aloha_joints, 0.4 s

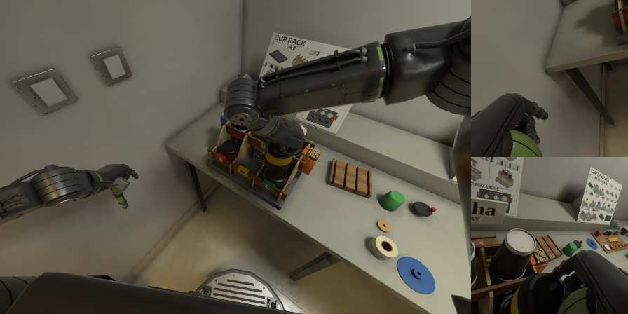R joints 115 6 -113 100 92 -104 162, 451 -63 231, 15 -3 -99, 27 -96 7, 49, tips 15 4 125, 15 92 127, 6 45 63, -10 43 56, -22 42 51. L joints 96 102 -121 136 37 -53 63, 334 383 97, 0 0 -100, -99 -17 0, 61, tips 15 5 125, 15 -99 126, 6 -43 74, -10 -40 66, -21 -39 60. Torso joints 416. Base. Head 8 50. Camera 98 13 600, 63 9 -77, 14 -99 0
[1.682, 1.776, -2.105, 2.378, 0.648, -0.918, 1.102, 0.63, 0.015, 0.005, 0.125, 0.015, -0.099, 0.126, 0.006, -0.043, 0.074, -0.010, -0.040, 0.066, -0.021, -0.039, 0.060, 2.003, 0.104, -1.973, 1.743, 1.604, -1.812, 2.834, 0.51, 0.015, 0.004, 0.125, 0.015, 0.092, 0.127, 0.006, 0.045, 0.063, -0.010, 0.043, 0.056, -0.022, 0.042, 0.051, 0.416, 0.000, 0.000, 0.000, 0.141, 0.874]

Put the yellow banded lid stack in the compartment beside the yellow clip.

[1.681, 1.774, -2.108, 2.379, 0.642, -0.918, 1.108, 0.63, 0.016, 0.005, 0.125, 0.015, -0.099, 0.126, 0.006, -0.043, 0.074, -0.010, -0.040, 0.066, -0.021, -0.039, 0.059, 1.867, -0.086, -1.875, 1.410, 1.514, -1.911, 2.743, 0.36, 0.015, 0.013, 0.125, 0.015, 0.084, 0.128, 0.006, 0.045, 0.063, -0.010, 0.043, 0.056, -0.022, 0.042, 0.051, 0.417, 0.000, 0.000, 0.000, 0.142, 0.873]
